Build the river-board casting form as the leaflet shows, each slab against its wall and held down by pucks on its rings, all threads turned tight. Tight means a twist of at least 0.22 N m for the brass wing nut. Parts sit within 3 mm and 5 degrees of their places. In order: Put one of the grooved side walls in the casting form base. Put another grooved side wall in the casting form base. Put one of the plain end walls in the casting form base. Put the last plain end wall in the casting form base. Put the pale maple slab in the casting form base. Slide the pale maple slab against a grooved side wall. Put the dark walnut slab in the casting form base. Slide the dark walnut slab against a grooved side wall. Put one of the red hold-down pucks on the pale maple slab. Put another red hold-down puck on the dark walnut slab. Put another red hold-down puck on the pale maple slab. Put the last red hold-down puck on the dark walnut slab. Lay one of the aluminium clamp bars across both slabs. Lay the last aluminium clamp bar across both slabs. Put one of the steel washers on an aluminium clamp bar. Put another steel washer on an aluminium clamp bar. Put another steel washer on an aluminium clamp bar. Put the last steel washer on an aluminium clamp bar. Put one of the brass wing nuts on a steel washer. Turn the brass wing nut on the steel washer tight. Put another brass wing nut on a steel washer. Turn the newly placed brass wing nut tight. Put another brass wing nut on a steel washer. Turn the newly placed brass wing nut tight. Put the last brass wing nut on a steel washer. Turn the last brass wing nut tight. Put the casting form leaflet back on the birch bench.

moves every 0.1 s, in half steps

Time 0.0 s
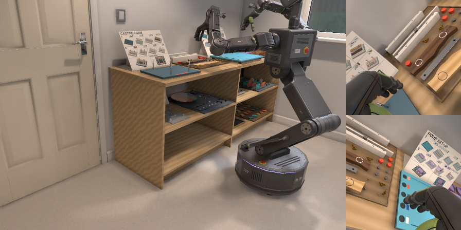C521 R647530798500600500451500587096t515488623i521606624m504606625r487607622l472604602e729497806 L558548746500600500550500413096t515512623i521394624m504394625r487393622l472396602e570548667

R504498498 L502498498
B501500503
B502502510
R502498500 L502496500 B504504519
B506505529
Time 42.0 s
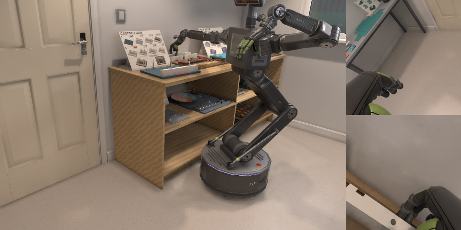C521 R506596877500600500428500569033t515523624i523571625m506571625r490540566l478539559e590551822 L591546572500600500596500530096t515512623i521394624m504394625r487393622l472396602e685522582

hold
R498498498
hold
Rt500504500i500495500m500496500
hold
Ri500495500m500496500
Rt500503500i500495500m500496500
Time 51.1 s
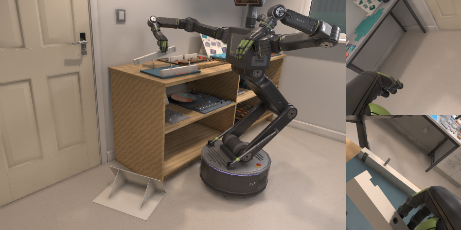C521 R483569748499600501566501424016t521530624i525563625m500559624r490541558l479538554e534526785 L591546571500600500596500530096t515512623i521394624m504394625r487393622l472396602e685522582

R502462500
R506458497498498502500
R515464496500496500500
R531478493500492500500e512484515
R549492489500486502500
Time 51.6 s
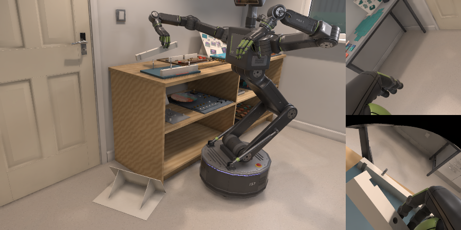C521 R488561747499600500569501428016t521530624i525563625m500559624r490541558l479538554e536522785 L591547571500600500596500530096t515512623i521394624m504394625r487393622l472396602e685522582

R560498486498484502500
R560500486498484500500
R554506486500486500500
R546514487500486500500
R533522492498490500500
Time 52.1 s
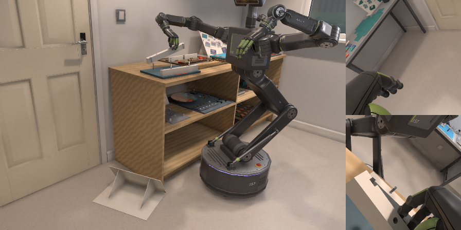C521 R502564743499600500579501438016t521530624i525563625m500559624r490541558l479538554e542523794 L591546571500600500596500530096t515512623i521394624m504394625r487393622l472396602e685522582

R519530496
R508538499498498500500e503508506
R504542500
R502540500
R500538500
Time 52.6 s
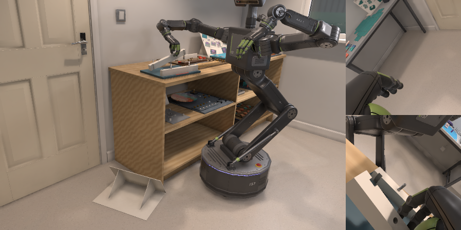C521 R504575742499600500580501439016t521530624i525563625m500559624r490541558l479538554e543527796 L591546571500600500596500530096t515512623i521394624m504394625r487393622l472396602e685522582

R502532502
R506526505
R505522507
R506522505
R506522505
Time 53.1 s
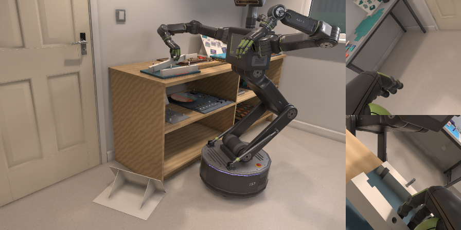C521 R505583743499600500580501440016t521529624i525563625m500559623r490541558l479538554e543530797 L591546571500600500596500530096t515512623i521394624m504394625r487393622l472396602e685522582

R506524505
R505524507
R505522507e504502504
R506520505
R504518502
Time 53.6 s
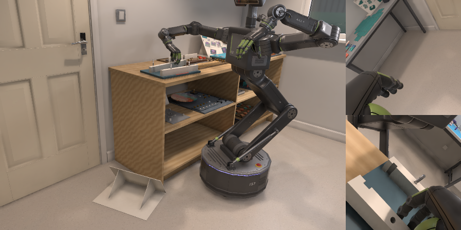C521 R507590745498600499580501440016t521529624i525563625m500558622r490541558l479538554e544532799 L591546571500600500596500530096t515512623i521394624m504394625r487393622l472396602e685522582

R504514502502500498500
R502512502
R502506502
hold
hold
R500498500
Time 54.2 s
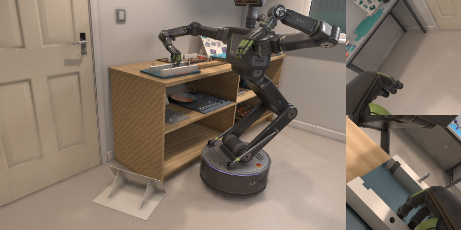C521 R507592745499600500580501440016t521529624i525563625m500558622r490541558l479538554e544533799 L591546571500600500596500530096t515512623i521394624m504394625r487393622l472396602e685522582

hold
hold
R500500500
hold
R498500500502500498500
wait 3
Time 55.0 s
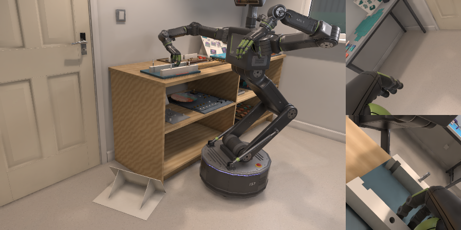C521 R507592745499600500580501440016t521529624i525563625m500558622r490541558l479538554e544533799 L591546571500600500596500530096t515512623i521394624m504394625r487393622l472396602e685522582

R500500500500500500500t498522492i498489496m502492497
Rt500499500i500499500m500499500
Rt500498500i500502500m499502500
R500498502t500497500i500505500m499504500
Rt498491499i500511499m499512501r500500502l500500501
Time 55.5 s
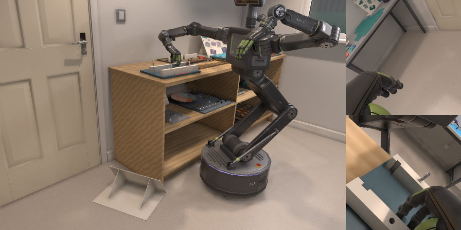C521 R507593745499600500580501440023t521525624i525566625m499561622r490541558l479538554e544533799 L591546571500600500596500530096t515512623i521394624m504394625r487393622l472396602e685522582

Rt495490500i499511500m503516503l500501503
Rt495494500i499507500m505511503r500501504
Rt496499500i499502500r500500504l501500502
Ri499499500m504500500l501500502
hold
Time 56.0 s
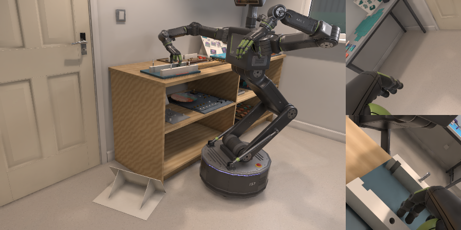C521 R507592745499600500580501440041t516518624i524575625m505574625r490541563l479538558e544533799 L591546571500600500596500530096t515512623i521394624m504394625r487393622l472396602e685522582

Rt499501500m502500500r500500502
Rr500500502l500501501
hold
R493500493500504500500r500500502
R482500484500510500500
R472500477500514500500
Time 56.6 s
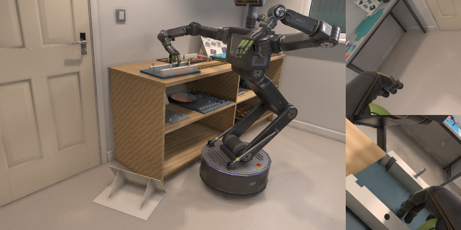C521 R504593743499600500577501436040t515519624i524574625m506574625r490541566l479539559e543533798 L591546571500600500596500530096t515512623i521394624m504394625r487393622l472396602e685522582

R467500474500514500500
R467500474500516500500
R469500474500516500500e481494476
R474500479500512500500
R479498486500508500500
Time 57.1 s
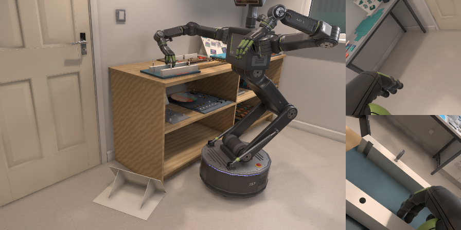C521 R496593736500600500568501426040t515519624i524574625m506574625r490541566l479539559e538533791 L591547571500600500596500530096t515512623i521394624m504394625r487393622l472396602e685522582

R489498491500506502500
hold
hold
R500498502
hold
Rt500504500i500496500m500495500
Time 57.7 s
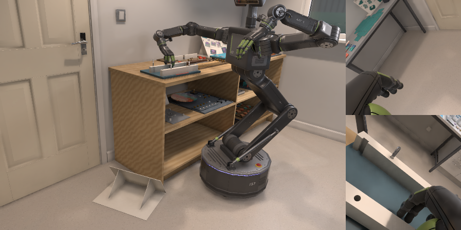C521 R495593736499600500566501425040t515519624i524574625m506574625r490541566l479539559e537533791 L591546571500600500596500530096t515512623i521394624m504394625r487393622l472396602e685522582

hold
Rt500504500i500496500m500495500
Rt500504500i500496500m500495500
Ri500496500m500495500
R500500500t500503500i500496500m500495500
